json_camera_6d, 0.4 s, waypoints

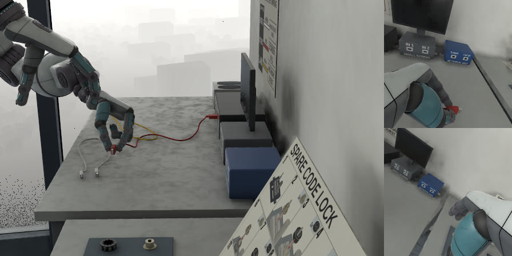R -273 -62 1130, 1 95 31, 100 -2 2, 119, tips 21 -14 152, 30 130 154, 6 130 155. L -202 44 1448, 2 89 -46, -99 -6 -16, 0, tips 22 -45 153, 25 -71 155, 9 -54 88. Base. Camera 556, -1 -95 -31
{"right": {"position": [-0.273, -0.062, 1.130], "rotation": [-0.027, -0.307, 0.951, 1.000, -0.017, 0.023], "gripper": 0.119, "thumb": [0.021, -0.014, 0.152], "index": [0.030, 0.130, 0.154], "middle": [0.006, 0.130, 0.155]}, "left": {"position": [-0.202, 0.044, 1.448], "rotation": [0.165, -0.453, -0.876, -0.986, -0.058, -0.155], "gripper": 0.000, "thumb": [0.022, -0.045, 0.153], "index": [0.025, -0.071, 0.155], "middle": [0.009, -0.054, 0.088]}, "base": [0.000, 0.000, 0.000]}

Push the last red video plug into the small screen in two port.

{"right": {"position": [-0.273, -0.061, 1.130], "rotation": [-0.027, -0.307, 0.951, 1.000, -0.017, 0.023], "gripper": 0.119, "thumb": [0.021, -0.013, 0.152], "index": [0.030, 0.130, 0.154], "middle": [0.006, 0.130, 0.155]}, "left": {"position": [-0.187, 0.019, 1.445], "rotation": [0.455, -0.425, -0.783, -0.890, -0.183, -0.418], "gripper": 0.000, "thumb": [0.024, -0.061, 0.148], "index": [0.027, -0.054, 0.149], "middle": [0.009, -0.054, 0.081]}, "base": [0.000, 0.000, 0.000]}
